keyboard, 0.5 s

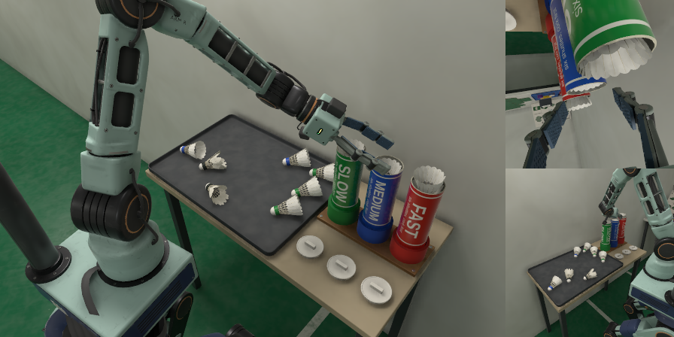R 255 571 681, 84 46 -30, 33 0 94, 80. Camera 845, -4 66 75, 100 6 0

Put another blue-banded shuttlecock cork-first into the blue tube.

> a1 r13 w2
